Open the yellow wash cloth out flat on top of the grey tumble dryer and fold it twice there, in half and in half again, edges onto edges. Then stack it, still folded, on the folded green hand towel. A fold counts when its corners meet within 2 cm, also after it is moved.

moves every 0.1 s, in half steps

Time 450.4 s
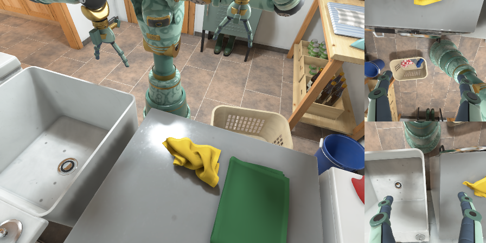C551 R452582372500600500594500465083t500451596i500549597e400547408 L537569380500600500406500535083t500550596i500451597e581555414

R499498502 L499498502
R499502502 L499502502
R499514504e501532496 L499514502e500514498
R499528504e502558493 L499526504e499530496
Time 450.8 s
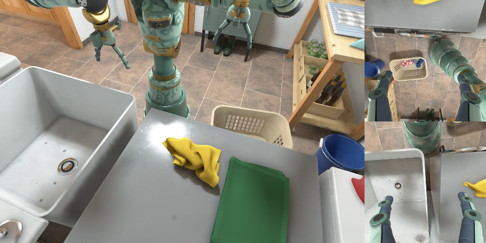C551 R452585373500600500594500465083t500450596i500549597e400549408 L537572379500600500406500535083t500550596i500451597e581556414

R498538500e502566493 L499538502e499540496
R499548502e502566493 L499548502e500542500
R499552504e500566494 L499550502e500542502
R499546502e500562494 L499544502e500542498
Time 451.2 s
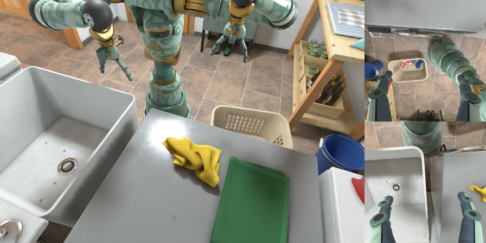C551 R452596372500600500594500465083t500450596i500549597e400564406 L537583379500600500406500535083t500550596i500451597e581565415

R499542502e502558493 L499542502e499544496
R499540502e500554494 L499540504e499542496
R499540502e500554494 L499540504e500542498
R499544504e502558493 L499544504e500542498
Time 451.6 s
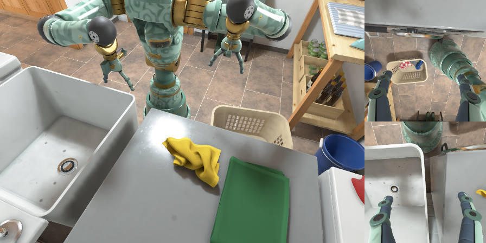C551 R452605372500600500594500465083t500450596i500549597e400577405 L537593379500600500406500535083t500550596i500451597e581575415

R499542504e502556493 L499540502e499542496
R499538502e502552493 L499538502e499540496
R500536502e502550493 L499536502e500538498
R501530504e502546493 L499530504e499536496
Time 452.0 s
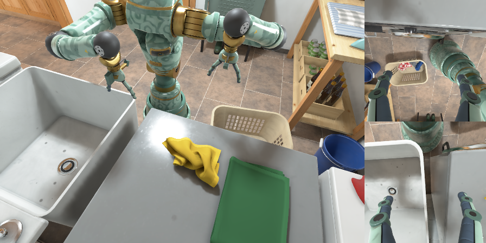C551 R452614372500600500594500465083t500450596i500549597e400589404 L537601379500600500406500535083t500550596i500451597e581585415

R499516504e502536493 L499516504e498528492
Re503520495
hold
hold
hold
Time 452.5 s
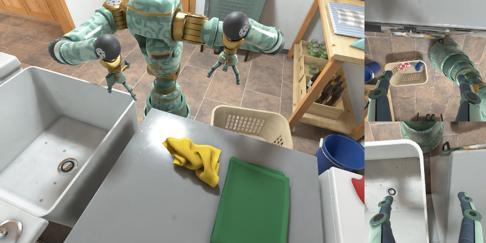C551 R452615373500600500594500465083t500450596i500549597e401594403 L537603380500600500406500535083t500550596i500451597e581589414

hold
R505498497501510498500t500506500i500491500e503490497 L500500494496500501500t500493500i500510500
R516494492505522495500t500512500i500488500e507478494 L500500484494500501500t500488500i500512500
R529490484508538490500t500511500i500489500e515462488 L499498471490500502500t500489500i500511500
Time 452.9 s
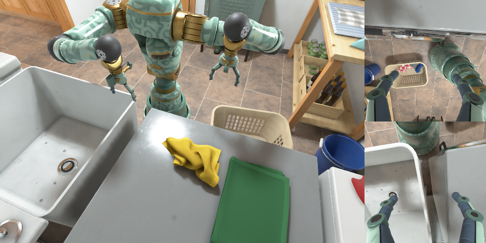C551 R455615371503600503589499454070t500459597i500539597e402591402 L537603377499600497406500535069t500541597i500461597e581588414

R537488476511552485500t500509499i500490499e519456487 L500498461487502505500t500491499i500510499
R543486473513560484500t500507500i500489500e529470484 L500498452485502506500t500493500i500511500e496506484
R546484472512564483500t500505500i500489500 L500498451483500506500t500495500i500511500
R548484469512566483500t500505500i500488500 L499498449483500506500t500495500i500512500
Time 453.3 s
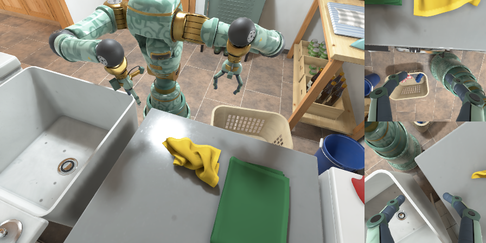C551 R465612364518598507558495419049t500468597i500527597e407585399 L537603365494599485406500535049t500532597i500473597e580589411

R546484472512566483500t500506500i500490500 L499498449483502504500t500494500i500510500
R547484474512564481500t500507500i500495500 L502498450483502504500t500493500i500505500
R547486474509564479500t500508500i500496500 L500498452481500507500t500492500i500504500
R545486474500564475500t500509500 L500496451480500509500
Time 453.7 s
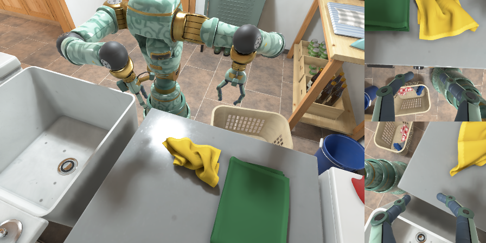C551 R476609357535594501511497401033t500476597i500520597e414586396 L538603353489595472407500536033t500524597i500480597e579588409

R543484475493562473500t500507499i500487497 L500496451478502510500t500493499i500513497
R543486475491562471500t500503500i500499500 L500498452477502508500t500496500i500501500
R546486476488562470500t500501500 L501500454477500508500t500491498i500511497
R546484476488562470500 L500498452476500510500t500499500i500495501
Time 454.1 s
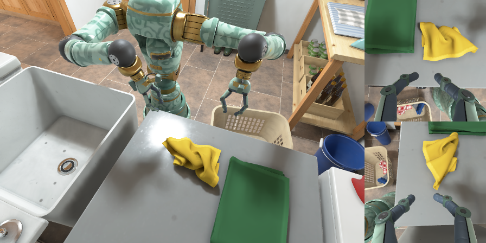C551 R486605351549583474463493407025t500481596i500517597e415588396 L538602341483588456407500537017t500516595i500488595e579588408

R546486476488560470500 L500498452476502510500
R544488479489558472500i500501500 L501498454477502508500
R540488480491554473500 L500498459481500507500t500502501
R531490484493542479500 L498498469485500506500
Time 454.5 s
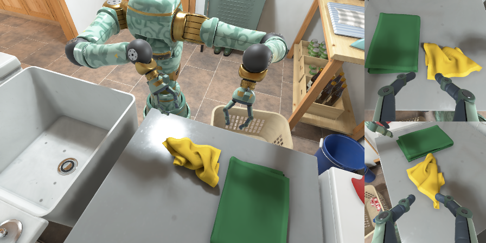C551 R496603345549570447428498431026t500481596i500518597e420589394 L538602331477579443407500538026t500519596i500482597e579588407

R518492491495528487500 L499498482489500505500
R508496498497514495500
L498498500
hold
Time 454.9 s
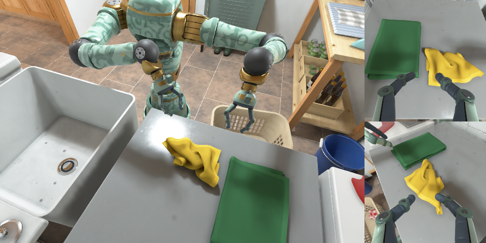C551 R498602344546567441422500438026t500481596i500518597e422590394 L538602329476577440407500538026t500519597i500482597e579588407

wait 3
R497496505 L497496505
L498496507
R497498505
hold
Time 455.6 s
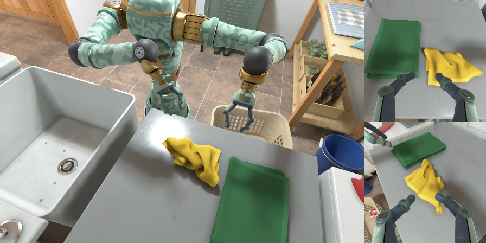C551 R498602344546567442422500438026t500481596i500518597e422590394 L538602329476577441407500538026t500519597i500482597e579588407

hold
hold
R496506501502498501500 L495506503497506503500
R493516498505496505500 L489516505493514506500
R488530493510492508500e504502499 L483530506487524507500e504522516
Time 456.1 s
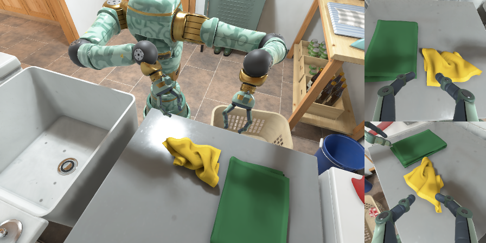C551 R497604343546569444423500437026t500481596i500518597e422590394 L537604329471575440409499542026t500519597i500482597e579589408

R483540490513490511500e504510501 L479542507482532511500e507532519
R481546488514488513500e508514500 L473550509481536515500e504528517
R483550488516486515500 L473552509481538515500
R483552488514488513500 L477552506483534513500
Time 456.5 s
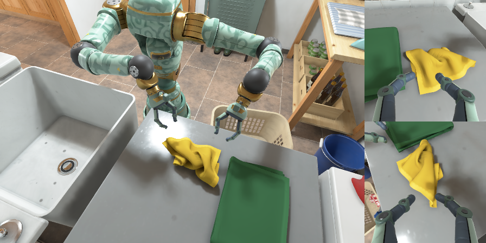C551 R493614340543579456429500430026t500481596i500518597e423592394 L531614331448562441424498565026t500519597i500482597e580595413

R485552491511490510500 L479554505484528510500
R488550495508494506500 L485552506489518507500
R494548500505498503500 L495546503495510503500
R496534501 L497534503
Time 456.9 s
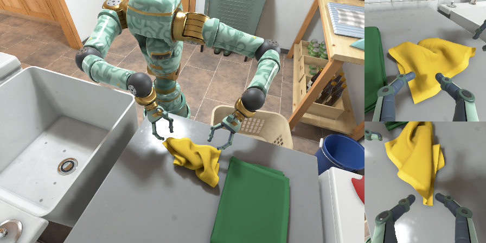C551 R491626339541584464432501426026t500481596i500518597e425597394 L528626331436554445434500576026t500519597i500482597e580597413

R499522502 L497522505
R499510502 L499510504
hold
hold
hold
